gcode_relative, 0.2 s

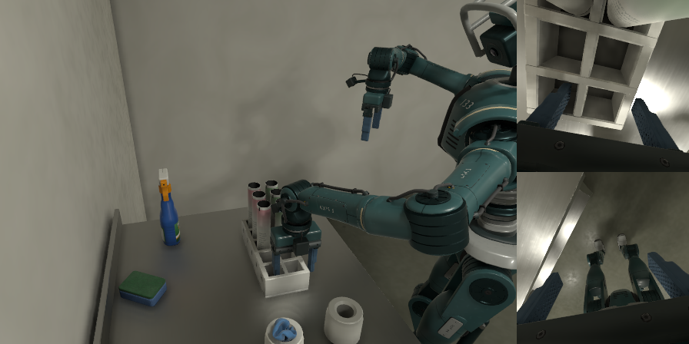R 353 8 281, 0 0 -100, 0 -100 0, 110. L 395 436 51, -1 0 -100, -70 -71 1, 78. Camera 131 1067 668, 45 -77 -46, -86 -50 0

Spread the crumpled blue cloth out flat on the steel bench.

T2 G91 G1 X0.2 Y-0.1 Z-5.2 A-0.3 B-0.3 C-0.5 S78.4
